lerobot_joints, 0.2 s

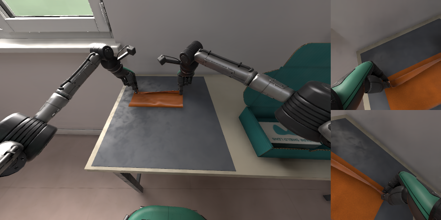R joints 93 18 -79 68 59 -77 50, 661 -40 23, -20 0 -98, 98 2 -20, 0, tips 13 38 125, 17 50 125, 6 45 63, -10 43 56, -22 41 51. L joints 72 32 -41 71 59 -83 32, 658 187 24, -29 -32 -90, -95 -1 31, 0, tips 13 -43 125, 17 -52 126, 7 -45 63, -10 -43 56, -22 -41 51. Torso joints 159. Base. Head 3 34. Camera 190 5 395, 67 5 -74, 6 -100 -1
{"right_j1.pos": 93.3, "right_j2.pos": 18.2, "right_j3.pos": -78.6, "right_j4.pos": 68.5, "right_j5.pos": 58.9, "right_j6.pos": -76.8, "right_j7.pos": 49.6, "right_grip.pos": 0, "right_thumb_x.pos": 12.8, "right_thumb_y.pos": 38.4, "right_thumb_z.pos": 125.5, "right_index_x.pos": 17.0, "right_index_y.pos": 50.2, "right_index_z.pos": 125.3, "right_middle_x.pos": 6.3, "right_middle_y.pos": 44.6, "right_middle_z.pos": 62.8, "right_ring_x.pos": -10.0, "right_ring_y.pos": 42.8, "right_ring_z.pos": 55.7, "right_little_x.pos": -21.7, "right_little_y.pos": 41.5, "right_little_z.pos": 50.6, "left_j1.pos": 72.0, "left_j2.pos": 31.7, "left_j3.pos": -40.6, "left_j4.pos": 71.1, "left_j5.pos": 59.0, "left_j6.pos": -83.2, "left_j7.pos": 31.5, "left_grip.pos": 0, "left_thumb_x.pos": 13.5, "left_thumb_y.pos": -43.4, "left_thumb_z.pos": 125.1, "left_index_x.pos": 16.5, "left_index_y.pos": -51.9, "left_index_z.pos": 125.7, "left_middle_x.pos": 6.5, "left_middle_y.pos": -44.8, "left_middle_z.pos": 63.0, "left_ring_x.pos": -10.1, "left_ring_y.pos": -42.6, "left_ring_z.pos": 56.1, "left_little_x.pos": -21.6, "left_little_y.pos": -41.4, "left_little_z.pos": 51.1, "t1.pos": 159.3, "forward.pos": 0.0, "left.pos": 0.0, "turn_left.pos": 0.0, "pan.pos": 3.3, "tilt.pos": 34.0}

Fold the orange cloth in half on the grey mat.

{"right_j1.pos": 93.3, "right_j2.pos": 18.3, "right_j3.pos": -78.6, "right_j4.pos": 68.6, "right_j5.pos": 58.8, "right_j6.pos": -76.7, "right_j7.pos": 49.7, "right_grip.pos": 0, "right_thumb_x.pos": 17.7, "right_thumb_y.pos": 69.3, "right_thumb_z.pos": 111.9, "right_index_x.pos": 21.6, "right_index_y.pos": 23.5, "right_index_z.pos": 111.5, "right_middle_x.pos": 6.3, "right_middle_y.pos": 44.4, "right_middle_z.pos": 62.9, "right_ring_x.pos": -10.1, "right_ring_y.pos": 42.7, "right_ring_z.pos": 55.7, "right_little_x.pos": -21.3, "right_little_y.pos": 41.5, "right_little_z.pos": 50.7, "left_j1.pos": 71.9, "left_j2.pos": 31.8, "left_j3.pos": -40.6, "left_j4.pos": 71.3, "left_j5.pos": 58.9, "left_j6.pos": -83.2, "left_j7.pos": 31.6, "left_grip.pos": 0, "left_thumb_x.pos": 18.6, "left_thumb_y.pos": -71.4, "left_thumb_z.pos": 112.9, "left_index_x.pos": 22.5, "left_index_y.pos": -23.1, "left_index_z.pos": 111.3, "left_middle_x.pos": 6.5, "left_middle_y.pos": -44.9, "left_middle_z.pos": 63.0, "left_ring_x.pos": -10.3, "left_ring_y.pos": -42.8, "left_ring_z.pos": 55.9, "left_little_x.pos": -20.9, "left_little_y.pos": -40.6, "left_little_z.pos": 51.7, "t1.pos": 159.3, "forward.pos": 0.0, "left.pos": 0.0, "turn_left.pos": 0.0, "pan.pos": 3.4, "tilt.pos": 34.0}
